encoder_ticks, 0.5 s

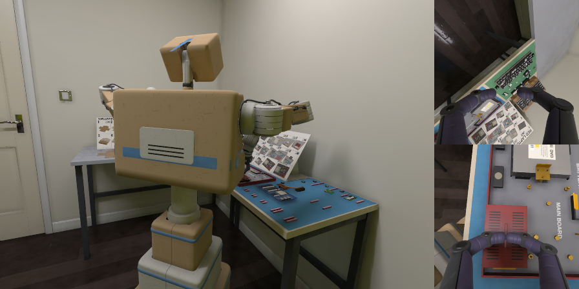R joints 99 28 -112 116 -52 -19 -141, 404 -119 35, 30 28 -91, 70 -71 1, 0, tips 0 -9 130, 0 6 131. L joints 122 61 -106 119 -62 -11 -17, 491 315 213, 62 -17 -77, 77 31 56, 32, tips 0 25 130, 0 -24 130. Torso joints 451. Base. Camera -626 -338 400, 93 32 -19, 33 -94 4
3175,2362,770,3371,1456,1828,442,0,0,-9,130,0,6,131,3432,2744,837,3406,1341,1928,1849,32,0,25,130,0,-24,130,451,0,0,2048

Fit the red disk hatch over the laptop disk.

3159,2369,764,3367,1473,1811,422,0,0,-5,128,0,2,128,3432,2744,837,3406,1341,1928,1850,32,0,25,130,0,-24,131,451,0,0,2048
